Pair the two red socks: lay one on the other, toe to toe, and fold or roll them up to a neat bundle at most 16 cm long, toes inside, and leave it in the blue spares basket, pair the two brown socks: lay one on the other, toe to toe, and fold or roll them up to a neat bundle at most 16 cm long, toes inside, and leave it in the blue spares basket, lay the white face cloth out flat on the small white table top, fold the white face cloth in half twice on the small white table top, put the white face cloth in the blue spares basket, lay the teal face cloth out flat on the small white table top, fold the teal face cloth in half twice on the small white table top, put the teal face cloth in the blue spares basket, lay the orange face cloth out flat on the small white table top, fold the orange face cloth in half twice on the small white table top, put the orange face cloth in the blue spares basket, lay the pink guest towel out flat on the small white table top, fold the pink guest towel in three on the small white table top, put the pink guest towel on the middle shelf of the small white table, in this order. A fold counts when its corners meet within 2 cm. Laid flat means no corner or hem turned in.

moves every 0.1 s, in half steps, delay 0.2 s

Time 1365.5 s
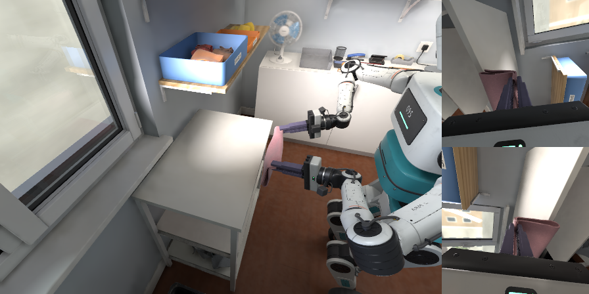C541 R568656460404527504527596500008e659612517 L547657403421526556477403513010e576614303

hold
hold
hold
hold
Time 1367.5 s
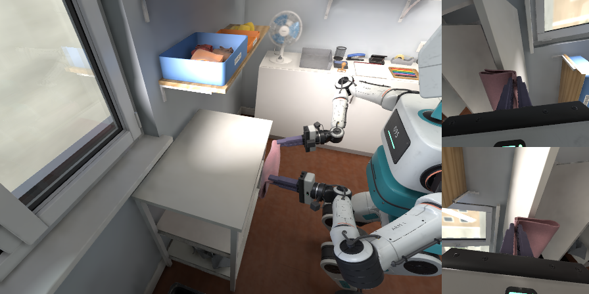C541 R568680460404527504527596500008e658636516 L547681403421526556478403513010e576638303

R500540500e500542500 L500540498e500542500
R500540500e500542500 L500540498e500542500
R500542500e500544500 L500542500e500544500
R500546500e500546500 L500548500e500546502
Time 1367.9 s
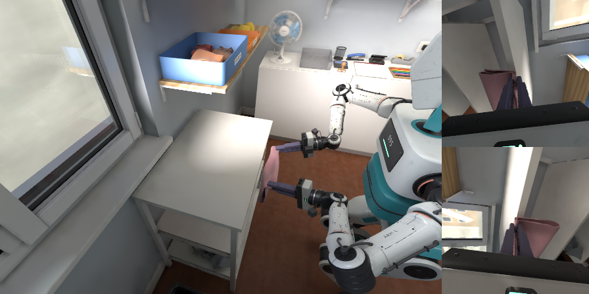C541 R568689460404527504527596500008e658643516 L547689403421526556478403512010e576646303

R500546500e500546500 L500546500e500546502
R500544500e500544500 L500542500e500544500
R500544500e500544500 L500542500e500544500
R500544500e500544500 L500544500e500544500
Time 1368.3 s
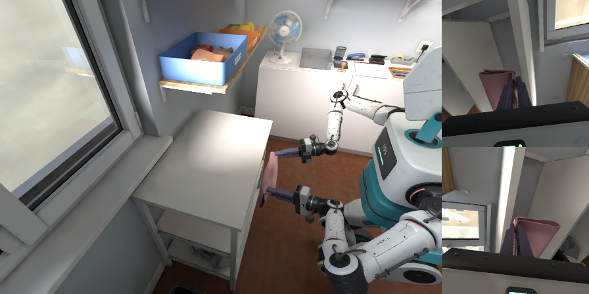C541 R568699460404527504527596500008e658653516 L547699403421526556478403512010e576655303

R500544500e500546500 L500546500e500546500
R502544500e500546500 L500546500e500546500
R502542500e500544500 L500542500e500544500
R500540500e500542500 L500540500e500542500
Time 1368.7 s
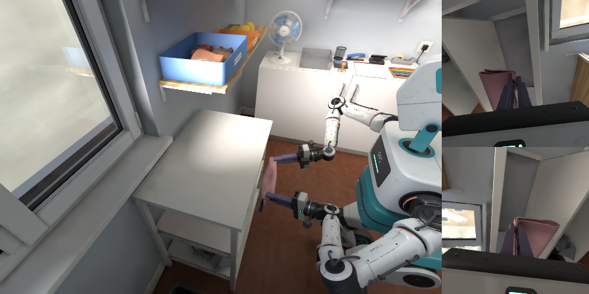C541 R567710460404527504527596500008e658665516 L547711403421526556477403513010e576668303

R500536500e500540500 L500536500e500540500
R500528502e500534500 L500528500e500534500
R500518502e500522500 L500518500e500522500
R500510500e502512500 L498508500
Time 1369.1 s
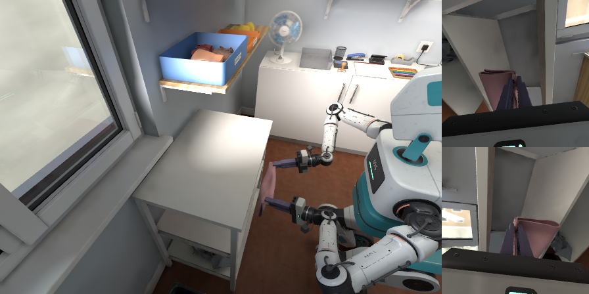C541 R568718460404527504527596500008e659672517 L547718403421526556478403513010e576675303

hold
hold
hold
hold
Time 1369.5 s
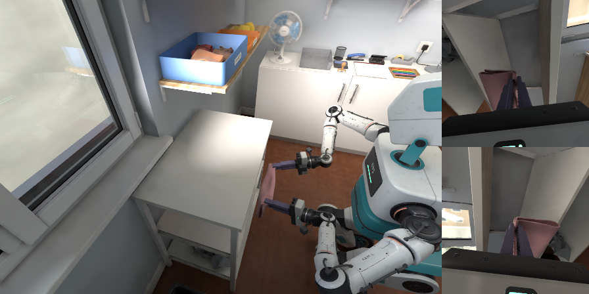C541 R568720460404527504527596500008e659675517 L547721403421526556478403513010e575677303

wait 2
R485510506502502500500 L487510505
R469520511 L473518509
R456526515 L458524516
R448528519 L448526519
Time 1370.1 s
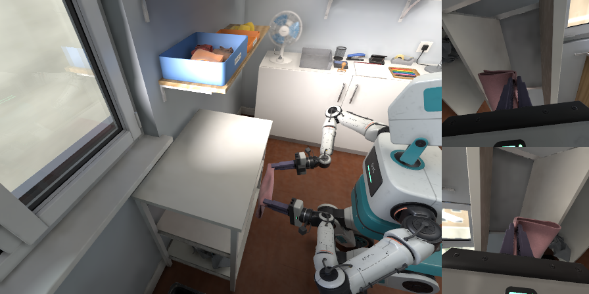C541 R565722461404527505527596501008e658676516 L545722404421526556478403512010e575678303

R442528518e475504487 L442528518e494502519
R440526518e471502485 L442526518500500500500e492500521
R440522518e473504485 L440520520e494502521
R440520520500500502500e476508483 L438516519500500502500e494502521
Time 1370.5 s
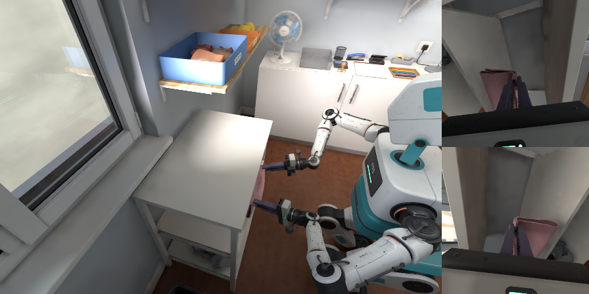C541 R553727465404527505527596501008e654677514 L533728408421525556478403512010e574679306

R439518522e476508483 L437514521e493502525
R439514522500500502500e476506483 L439514524502500502500e493506527
R438508519e474504481 L439512522e493506527
R436504519500500502500e472504479 L440510520e493504527
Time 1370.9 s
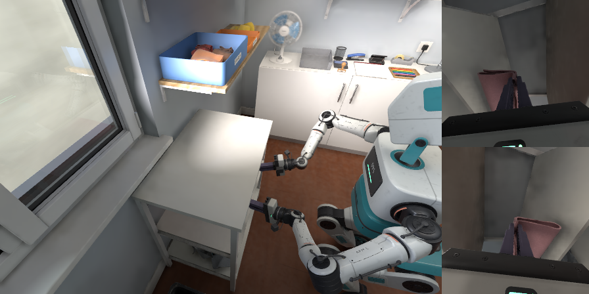C541 R540732470404526505526597501008e648679510 L519731413420524556479403512010e573679312

R435506521 L440506520500500502500e495504526
R435508523500500502500 L440504518e495504530
R437506523 L440506518e494504534
R439506524 L436506517e496506534
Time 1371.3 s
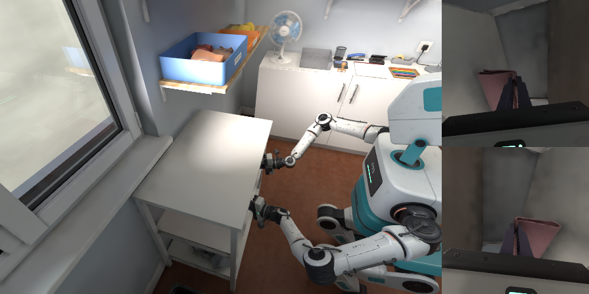C541 R525733475403524505524597501008e641680506 L506733418420523556480403511010e572681318

R439506524 L434504517502500500500e498508536
R441506522 L434506517e498506542
R452504517 L448504515e498508536
R464502512 L467500511
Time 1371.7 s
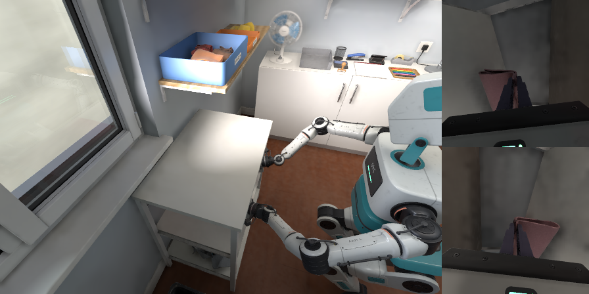C541 R512735480403524505524597501008e635682499 L491734422420522556481402510010e571682326

R483500506 L485500504
hold
R500500500
L500500500
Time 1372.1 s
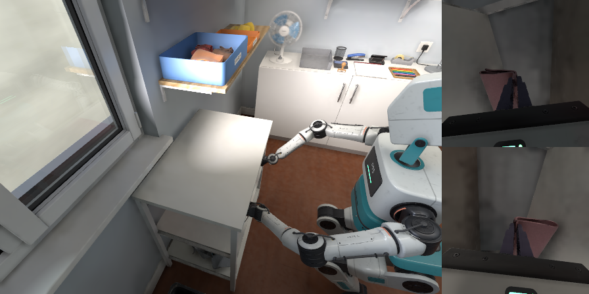C541 R505735482403524505524597501008e631684495 L485735424420522556480402510010e571683331

hold
hold
hold
hold
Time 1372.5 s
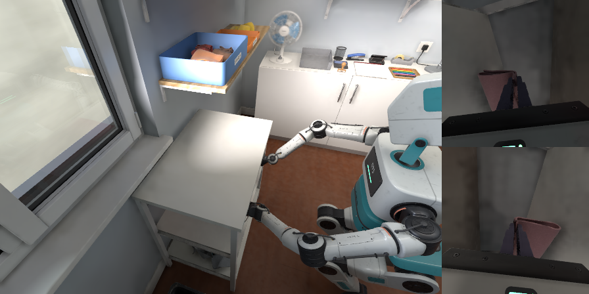C541 R505735482403524505524597501008e631684495 L485735424420522556480402510010e571683331

hold
hold
hold
hold
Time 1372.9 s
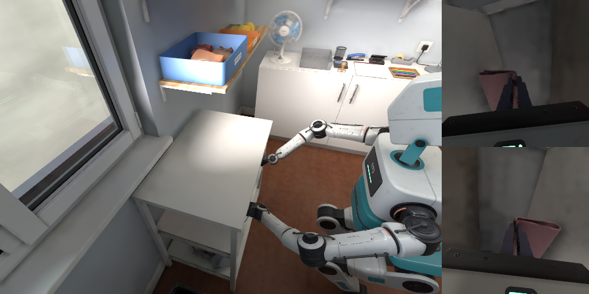C541 R505735482403524505524597501008e631684495 L485735424420522556480402510010e571683331

hold
hold
hold
hold
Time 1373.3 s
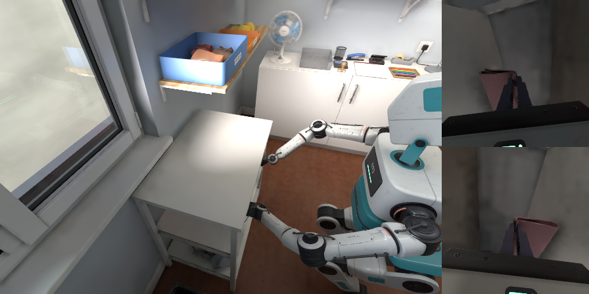C541 R505735482403524505524597501008e631684495 L485735424420522556480402510010e571683331

hold
hold
hold
hold
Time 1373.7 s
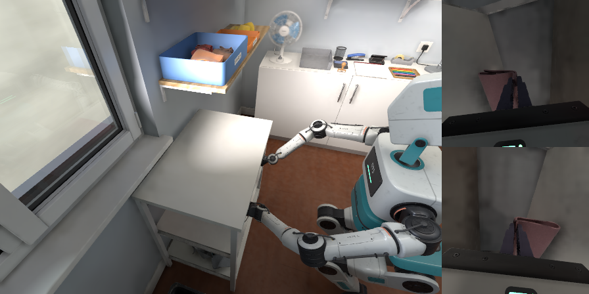C541 R505735482403524505524597501008e631684495 L485735424420522556480402510010e571683331

hold
hold
hold
R502508498 L502508498
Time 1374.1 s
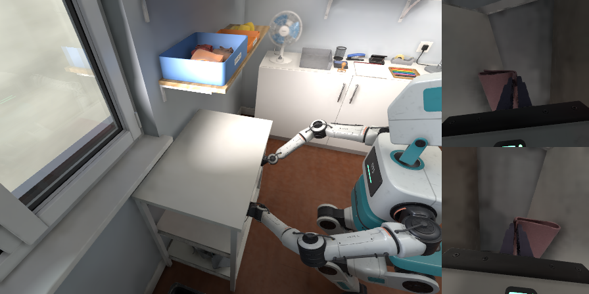C541 R505735482403524505524597501008e631684495 L485735424420522556480402510010e571683331

R506518497 L504520498
R510528497 L508528499
R512530497 L514530498
R519530492 L519530496
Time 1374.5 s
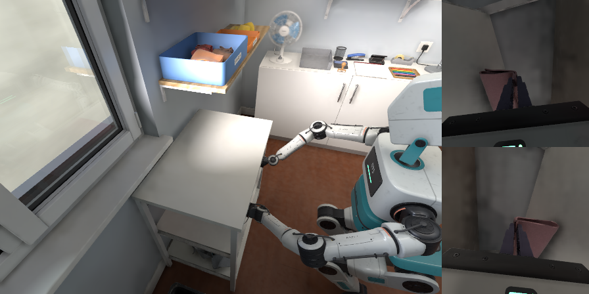C541 R506738482403524505524597501008e631685494 L485738424420522556480403510010e571685332

R523528488 L523528494
R525528491 L525524493
R525524493 L523522490
R525524495 L523522490
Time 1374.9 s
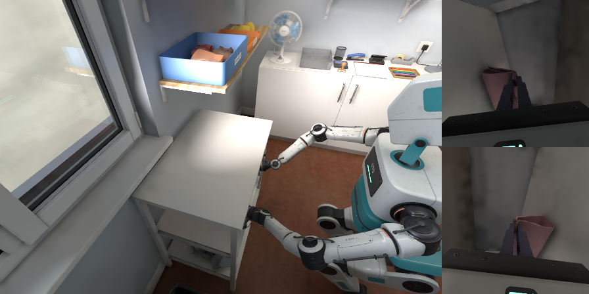C541 R510745480403524505524597501008e633690494 L490744423420522556480402510010e573689331

R525524495e510504505 L525524491498500500500
R525524491500500498500 L525526491498500498500
R525522491 L525524491498500498500
R527524491500500498500 L527524493e502504496
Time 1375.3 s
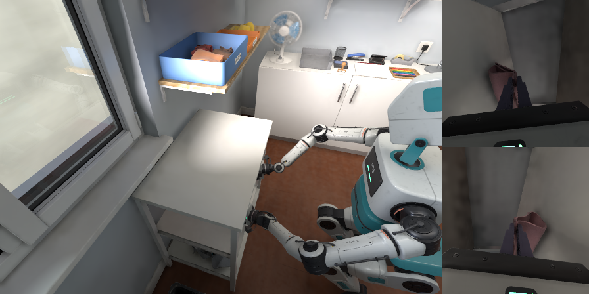C541 R516750478403524505524597501008e636692495 L495749421420523556480403511010e574692329

R527524493500500498500 L529524493498500498500
R527522493 L527522491
R525520493498500498500 L525524489
R521516490 L521518492
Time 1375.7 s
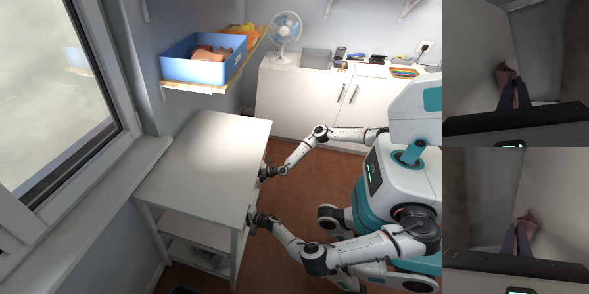C541 R523756476404526506526597501008e638695497 L502755418421525556478403512010e575694327

R515510494 L517512496500500498500
R508506497 L508506497
hold
hold
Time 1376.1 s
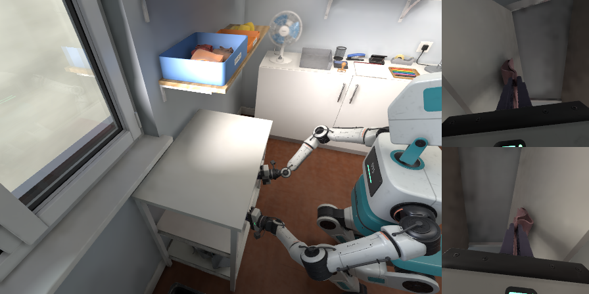C541 R526758475404527505527596501008e640696497 L505758417421525556478403512010e576695326

hold
R506500499 L504500498
R513500495500502498500 L510500497498502500500
R521502494500504498500 L513502495498504500500
R525500495500504500500 L513502495500504500500
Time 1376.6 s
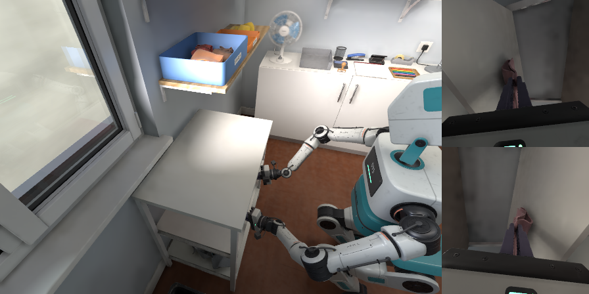C541 R527758475404527506527596500008e640696497 L506758417421525556478403512010e576695325

R527502493500504500500 L515504496500504500500
R527502493500504500500 L517504496500504500500
R527504491500504500500e506500505 L516504498500504500500
R527506489e504500502 L514506498500504500500
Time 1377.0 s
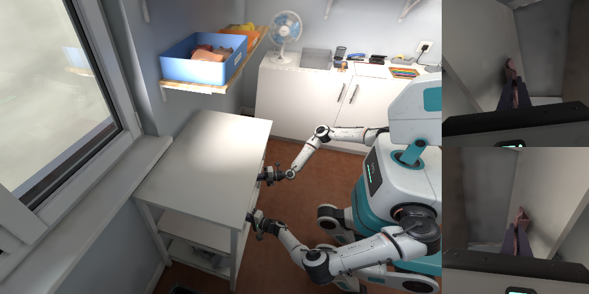C541 R533759473404527508528596500008e642696499 L509759416423526558478403514010e576695323

R525506489500504500500 L515506496
R525508491500504498500 L515506494498502498500
R521506492 L513506495498502498500
R515504494498502498500 L508502497
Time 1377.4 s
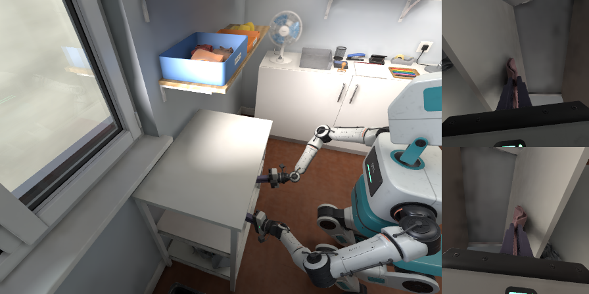C541 R538760471405528511528596499008e644697500 L513760415424526560478404514010e577696321

L506500499500502500500
hold
R500500500
L498500500
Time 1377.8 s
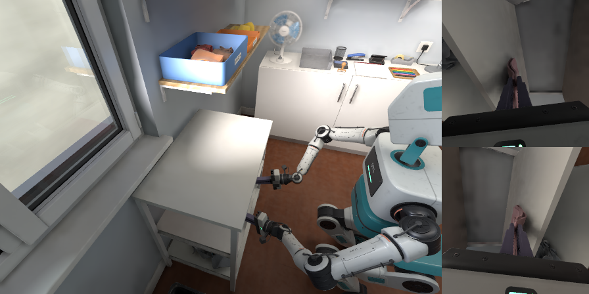C541 R541760469405529512529596498008e645698500 L514761414425527561477404515010e577695319

hold
R502506500 L502506500
R504510500 L504510500
R506514499 L504514500
R506518499500500498500 L504514498498500498500e497500506
R506520499 L506516499
